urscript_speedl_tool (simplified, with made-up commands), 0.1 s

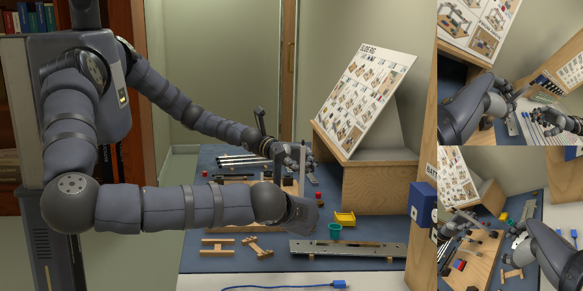R 142 420 842, -17 47 87, 97 24 6, 36, tips 15 22 124, 24 72 125, 6 73 125, -10 40 66, -21 39 60. L 199 383 1002, 1 18 -98, -100 5 0, 9, tips 16 -36 123, 23 -61 125, 6 -60 124, -10 -43 56, -22 -42 51. Base. Camera 1362, -1 30 95, 100 2 0

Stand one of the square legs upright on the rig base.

right: speedl(in_tool([0.000, 0.000, 0.000, 0.00, 0.00, 0.00]), a=5)
right: rq_move(160)
right: set_thumb([0.000, 0.000, 0.000])
right: set_index([0.000, 0.000, 0.000])
right: set_middle([0.000, 0.000, 0.000])
right: set_ring([0.000, 0.000, 0.000])
right: set_little([0.000, 0.000, 0.000])
left: speedl(in_tool([0.000, 0.000, 0.000, 0.00, 0.00, 0.00]), a=5)
left: rq_move(230)
left: set_thumb([0.000, 0.030, 0.000])
left: set_index([0.001, -0.022, 0.002])
left: set_middle([0.001, -0.021, 0.001])
left: set_ring([0.000, 0.000, 0.000])
left: set_little([0.000, 0.000, 0.000])
set_base([0.000, 0.000, 0.00])
